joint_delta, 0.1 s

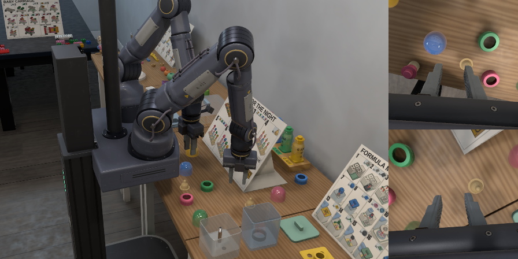R joints 26 33 2 129 -51 14 -37, 335 -280 108, 7 14 -99, 88 -48 -1, 35. L joints -57 55 -2 120 -25 24 88, 240 -74 138, 0 0 -100, 15 -99 0, 34. Torso joints 594. Base. Camera -301 -1339 954, 36 81 -47, 92 -39 3

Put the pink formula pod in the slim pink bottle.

R501500499500499499499500 L499501500499500501501500 B466534526
